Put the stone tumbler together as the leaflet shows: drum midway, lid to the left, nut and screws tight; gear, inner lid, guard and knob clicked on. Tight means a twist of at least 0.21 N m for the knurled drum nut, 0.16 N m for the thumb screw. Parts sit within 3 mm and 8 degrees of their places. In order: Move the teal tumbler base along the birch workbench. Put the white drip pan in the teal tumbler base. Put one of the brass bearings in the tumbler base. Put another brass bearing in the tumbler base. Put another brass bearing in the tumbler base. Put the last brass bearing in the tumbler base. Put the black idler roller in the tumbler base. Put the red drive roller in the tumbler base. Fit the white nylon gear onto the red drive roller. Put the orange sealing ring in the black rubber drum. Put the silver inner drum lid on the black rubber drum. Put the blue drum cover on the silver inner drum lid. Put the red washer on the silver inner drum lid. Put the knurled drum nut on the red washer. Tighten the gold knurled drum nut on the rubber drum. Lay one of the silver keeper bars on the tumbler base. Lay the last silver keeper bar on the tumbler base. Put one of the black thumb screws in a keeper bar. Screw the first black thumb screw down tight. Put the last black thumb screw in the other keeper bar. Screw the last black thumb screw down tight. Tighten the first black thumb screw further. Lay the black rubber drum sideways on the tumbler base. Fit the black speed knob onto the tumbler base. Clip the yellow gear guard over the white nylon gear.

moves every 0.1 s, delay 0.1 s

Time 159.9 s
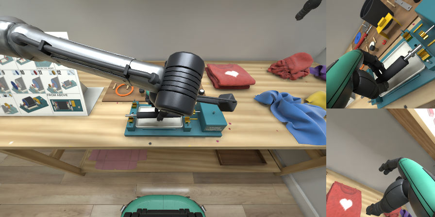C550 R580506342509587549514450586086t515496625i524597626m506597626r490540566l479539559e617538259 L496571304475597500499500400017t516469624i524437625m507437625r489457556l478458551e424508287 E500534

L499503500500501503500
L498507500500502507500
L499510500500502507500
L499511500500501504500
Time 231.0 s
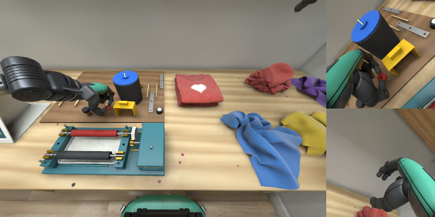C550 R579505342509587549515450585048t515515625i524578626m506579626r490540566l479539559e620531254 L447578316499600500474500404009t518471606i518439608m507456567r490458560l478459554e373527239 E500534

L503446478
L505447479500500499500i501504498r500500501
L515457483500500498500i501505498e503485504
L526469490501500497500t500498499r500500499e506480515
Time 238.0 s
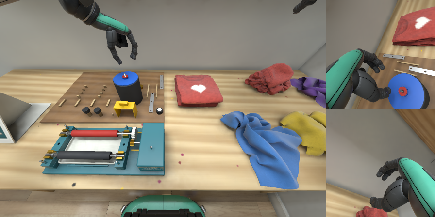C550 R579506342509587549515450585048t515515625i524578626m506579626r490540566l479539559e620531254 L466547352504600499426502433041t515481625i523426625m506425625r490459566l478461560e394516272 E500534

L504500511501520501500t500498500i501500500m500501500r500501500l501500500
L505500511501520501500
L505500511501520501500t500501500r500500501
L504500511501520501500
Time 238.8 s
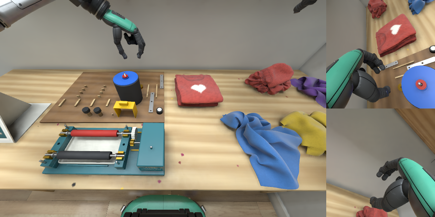C550 R579506342509587549515450585048t515515625i524578626m506579626r490540566l479539559e620531254 L469549360501600499402501482038t515480624i524427625m506427625r490460566l479461560e411519285 E500534

L501553506501510501500
L501554505501508501500e508522506
L502544503500506500500e507517503
L501530501
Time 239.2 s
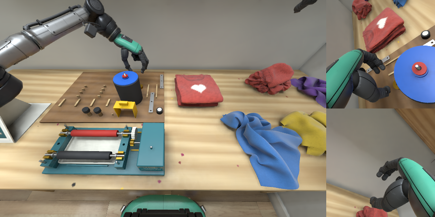C550 R579506342509587549515450585048t515515625i524578626m506579626r490540566l479539559e620531254 L470571363500600500400500498038t515480624i524427625m506427625r490460566l479461560e417529289 E500534

L500517501
L500506500501500500500
hold
hold
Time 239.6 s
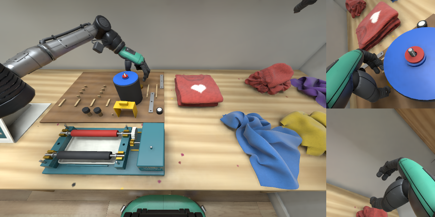C550 R579506342509587549515450585048t515515625i524578626m506579626r490540566l479539559e620531254 L470577363500600500400500500038t515480624i524427625m506427625r490460566l479461560e417532289 E500534

hold
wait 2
L499505499
L499510498500500501500
L499517498
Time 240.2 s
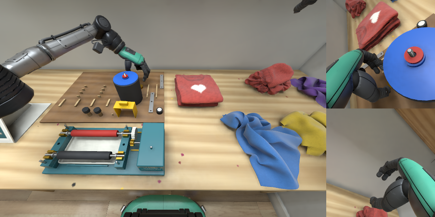C550 R579506342509587549515450585048t515515625i524578626m506579626r490540566l479539559e620531254 L470578363500600500400500500038t515480624i524427625m506427625r490460566l479461560e416532289 E500534

L499519499
L499519499
L499516500
L500511500
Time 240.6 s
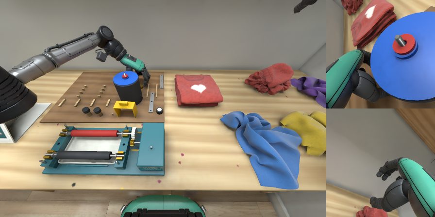C550 R579506342509587549515450585048t515515625i524578626m506579626r490540566l479539559e620531254 L469585363499600500400499500038t515480624i524427625m506427625r490460566l479461560e416535288 E500534

L500507500t500497500i500503500m500503500
L500503500t500495500i500505500m500505500
L500501500t500495500i499505500m500505500
Lt500496500i499505500m500505500
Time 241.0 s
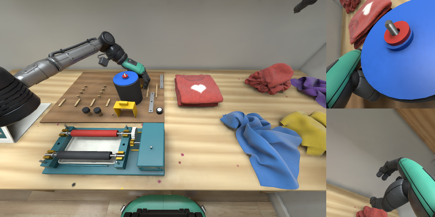C550 R579506342509587549515450585048t515515625i524578626m506579626r490540566l479539559e620531254 L469589363500600500400500500031t515476624i524430625m506431625r490460566l479461560e416537288 E500534

Lt500496500i500506500m500505500
Lt500501500i500506500m500502500
Lt500501500i500506500m501500500
Li500506500
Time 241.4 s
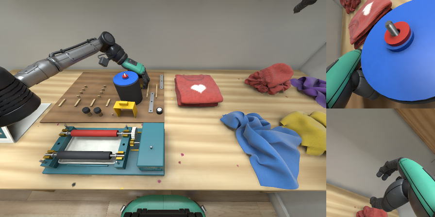C550 R579506342509587549515450585048t515515625i524578626m506579626r490540566l479539559e620531254 L470588363500600500400500500026t515475625i524436626m506433626r490460566l479461560e416537289 E500534

Lt500493499i500502499m500503499r500500499
L499500499t501487497i499504498m499506498r500500497l500500498
L499498499t501483495i499505497m499508497l500500497
L500493500t501485496i499507498r500500497
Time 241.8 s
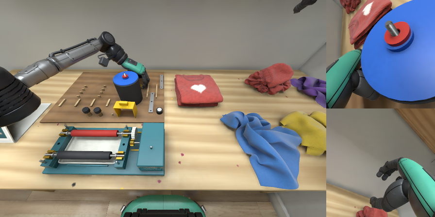C550 R579506342509587549515450585048t515515625i524578626m506579626r490540566l479539559e620531254 L469589363500600500400500500023t515473624i524437625m506434625r490460565l479461558e416537288 E500534

L500487500r500500497l501500497
L501480500m500508497r500500497e500488500
L500477499r500500497l501499498
L500478499r500500497l500500498
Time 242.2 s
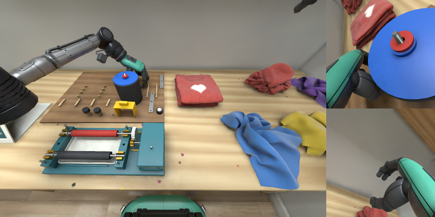C550 R579506342509587549515450585048t515515625i524578626m506579626r490540566l479539559e620531254 L469584363499600500400499500022t515473624i524437625m506434625r490460561l479461555e416535288 E500534

L500484499
L500490500r500499497l500500498
hold
hold
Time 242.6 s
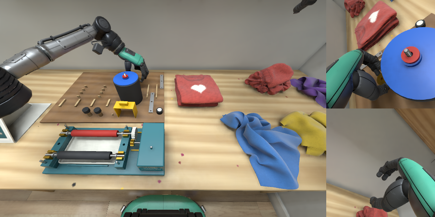C550 R579506342509587549515450585048t515515625i524578626m506579626r490540566l479539559e620531254 L469578363499600501400499500022t515473624i524437625m506434625r490460558l479460553e416532288 E500534

Li498507498r499499499l500499499
hold
L500493499500498500500
L500483498500495500500r500498499l500499499
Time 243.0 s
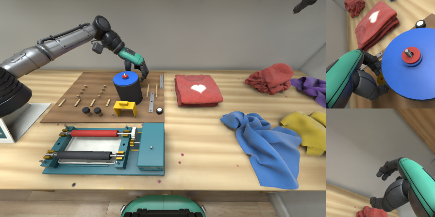C550 R579506342509587549515450585048t515515625i524578626m506579626r490540566l479539559e620531254 L469577363499600500400499500022t515473624i524437625m506434625r490459557l478459551e415531288 E500534

L499467497500491500500
L499453496500487500500e486477492
L498444495501485500500
L499443495500484500500
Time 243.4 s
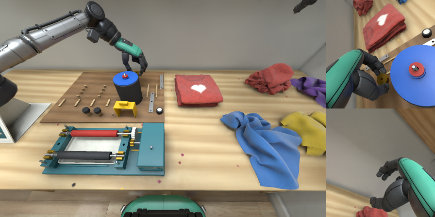C550 R579506342509587549515450585048t515515625i524578626m506579626r490540566l479539559e620531254 L469563361499600500401499486022t515473624i523437625m506434625r490457556l478458551e410523285 E500534

L499452495500483500500
L499467495500482500500
L498482495500482500500e486487488
L498493495500481500500
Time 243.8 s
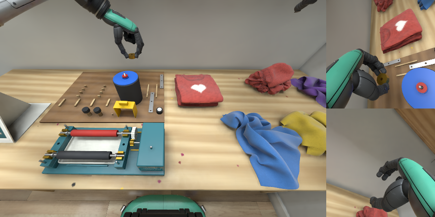C550 R579506342509587549515450585048t515515625i524578626m506579626r490540566l479539559e620531254 L469546360499600501407499462022t515473624i523437625m506434625r490457556l478458551e405516281 E500534

L498498494500480500500
L499500494500480500500
L498499495500480500500
L498500495500480500500
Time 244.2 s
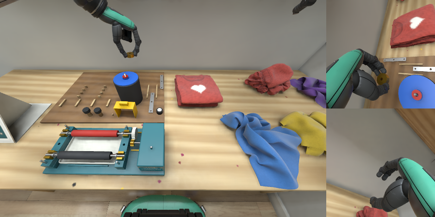C550 R579506343509587549515450585048t515515625i524578626m506579626r490540566l479539559e620531254 L468545358499600500419499441022t515473624i523437625m506434625r490457556l478458551e401515278 E500534

L498499494500480500500
L499499494500480501500e495489490
L499499494500480500500e497488493
L498499494501480500500e497489493
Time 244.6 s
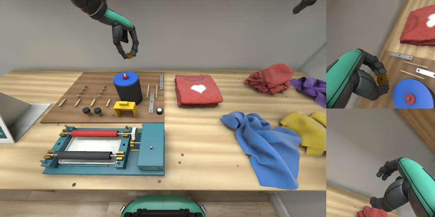C550 R579506343509587549515450585048t515515625i524578626m506579626r490540566l479539559e620531254 L467545356499600500439499421022t515473624i523437625m506434625r490457556l478458551e398512274 E500534

L498500495500480500500
L499498495500480500500
L499499494500480500500
L499499494500480501500
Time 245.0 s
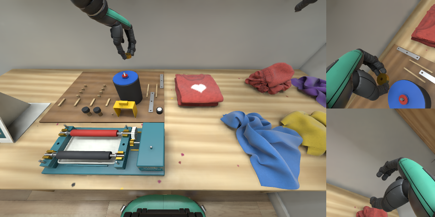C550 R579505342509587549515450585048t515515625i524578626m506579626r490540566l479539559e620531254 L467545353499600500466500406022t515473624i523437625m506434625r490457556l478458551e397507271 E500534

L498500495500480501500
L498500495500480500500
L498500494500480500500e506490500
L498499494500480500500t500486497e508487500
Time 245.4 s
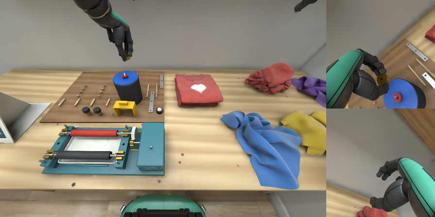C550 R579505342509587549515450585048t515515625i524578626m506579626r490540566l479539559e620531254 L466545351499600500494500400022t515473624i523437625m506434625r490457556l478458551e399504271 E500534

L499499494500480501500e510490503
L499499495500480501500e510493504
L499500495500481500500e511492504
L498499495500480500500e511492504
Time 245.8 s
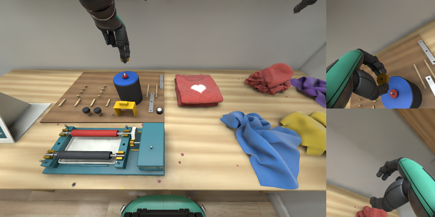C550 R579506342509587549515450585048t515515625i524578626m506579626r490540566l479539559e620531254 L465545349499600499519500402022t514473624i523437625m506434625r490457556l478458551e402501273 E500534

L498499494500480500500e512493505
L499499494500480500500e513493505
L499500494500481501500
L499499495500480501500
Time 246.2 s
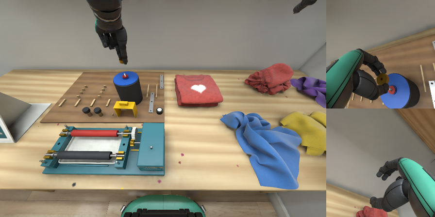C550 R579506342509587549515450585048t515515625i524578626m506579626r490540566l479539559e620531254 L464545347499600499548500413022t514473624i523437625m506434625r490457556l478458551e408497275 E500534

L498499495500480500500
L498499495500480500500
L498500494500480500500
L499500494500480500500
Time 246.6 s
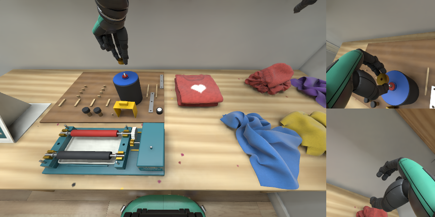C550 R579506342509587549515450585048t515515625i524578626m506579626r490540566l479539559e620531254 L464545345499600499568500427022t514473624i523437625m506434625r490457556l478458551e411497276 E500534

L499503495500482500500
L499508496500486501500
L499513497499491501500e507501504
L499515499499495500500
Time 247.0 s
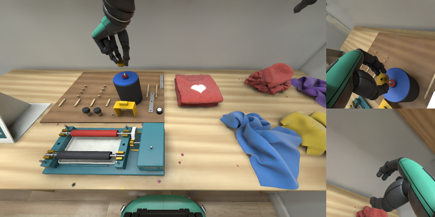C550 R579506342509587549515450585048t515515625i524578626m506579626r490540566l479539559e620531254 L463546343499600500584501446022t514473624i523437625m506434625r490457556l478458551e416497279 E500534

L500511500
L500506500
hold
hold
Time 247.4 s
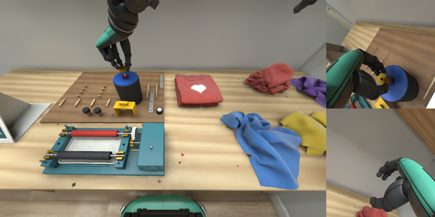C550 R579506342509587549515450585048t515515625i524578626m506579626r490540566l479539559e620531254 L463551343499600499587500450022t514473624i523437625m506434625r490457556l478458551e417498280 E500534

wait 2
Rt500498500i500503500
Rt500487500i500517498m500509499r500499505l500500502
Rt499469496i498530494m499521497r498509529l500500516
Rt500458487i497538487m498538490r496544547l496520540
Rt499464483i497532485m498541484r496579534l492562538
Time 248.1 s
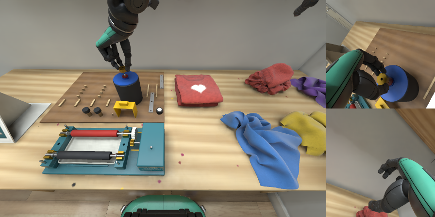C550 R579506342509587549515450585077t515501625i524595624m506589625r490540577l479538565e620531254 L463551343499600499587500450022t514473624i523437625m506434625r490457556l478458551e417498280 E500534

Rt499479485i499521487r497577507l490582506
Rt501492492m499513492r502541493l492561484
Rt501497497r502517492l499527481
Rt501499499r501507496l501508491
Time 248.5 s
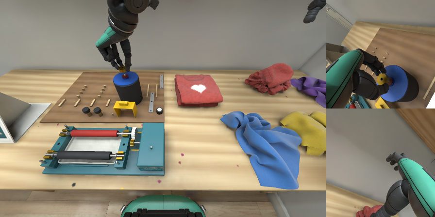C550 R579506342509587549515450585096t514464607i521629607m504629609r486623609l468617592e620531254 L463551343499600499587500450022t514473624i523437625m506434625r490457556l478458551e417498280 E500534

R499501500r500505497
R492506504497496501500
R481517510493491503500
R466529516489485505500e493503513
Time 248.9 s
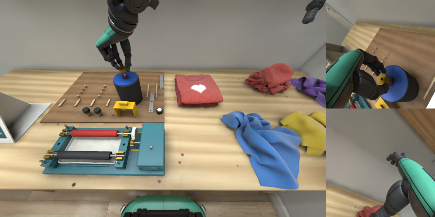C550 R578507343508587548514451586096t515464606i521630607m504630608r487630605l469625584e619532254 L463551343499600499587500450022t514473624i523437625m506434625r490457556l478458551e417498280 E500534

R452540520486479507500e490504517 L500500500
R438548519483474511500e486505522
R426554516481470515500e482508525
R418555511479469518500e478509528
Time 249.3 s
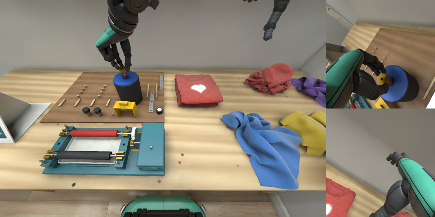C550 R555525350484595525489473596096t515464606i521630607m504630608r487630605l469625584e613534264 L463551343499600499587500450022t514473624i523437625m506434625r490457556l478458551e417498280 E500534

R414553505479470522500e475509529
R413549500479474525500e472511529
R416543498480479526500e470511527
R422537498481484526500e469510525
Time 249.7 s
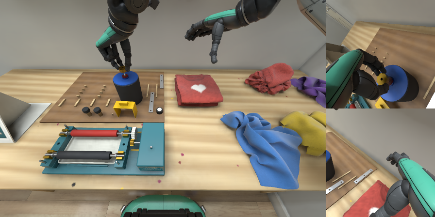C550 R520545350454587485456492589096t515464606i521630607m504630608r487630605l469625584e602538276 L463551343499600499587500450022t514473624i523437625m506434625r490457556l478458551e417498280 E500534

R431532500483490525500e469510522
R441529504484495523500e470510518
R450525507486500519500e472508515
R460523508489503515500e476507512
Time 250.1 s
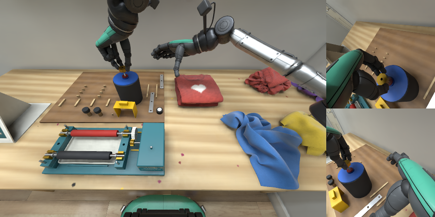C550 R492558349433562458445497584096t515464606i521630607m504630608r487630605l469625584e589542284 L463551343499600499587500450022t514473624i523437625m506434625r490457556l478458551e417498280 E500534

R469519508491504511500e481506509
R479515507494504508500e486504506
R487510505496503505500e491503504
hold
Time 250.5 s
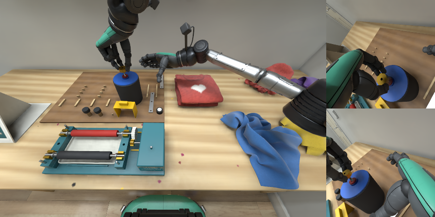C550 R480564351424548455449500586096t515464606i521630607m504630608r487630605l469625584e583543287 L463551343499600499587500450022t514473624i523437625m506434625r490457556l478458551e417498280 E500534

hold
hold
hold
R495502497t500501501i500499501m500499501r500499501l501498502
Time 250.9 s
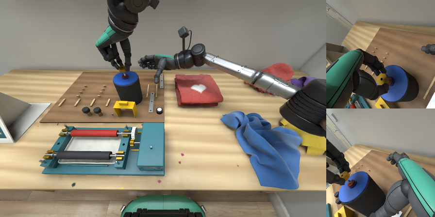C550 R479565352423545456450500587096t515464606i521630607m504630608r487630605l469625584e583543287 L463551343499600499587500450022t514473624i523437625m506434625r490457556l478458551e417498280 E500534

R489505494t500506506i500494506m500493506r500493506l502494507
R483510490t500512510i500488510m500488510r500488510l502490510
R480512489500499500500t500511508i500489509m500488509r500488509l501495505
R479513488t500509506i500492506m500494504r500495504l500495504
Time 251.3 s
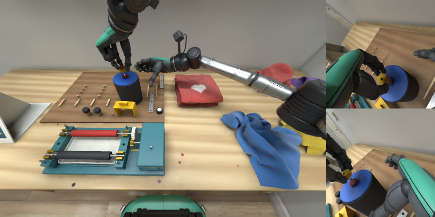C550 R473568349423545455450500586096t515474615i521619616m504619618r487619614l472616594e581545288 L463551343499600499587500450022t514473624i523437625m506434625r490457556l478458551e417498280 E500534

R479511488t500505503i500495503m500495503r500495503l500496503
R481510489t500503502i500498501m500499500r500497502
R483509490i500494502m500496501
R486508492t500494496i500499501m500499501
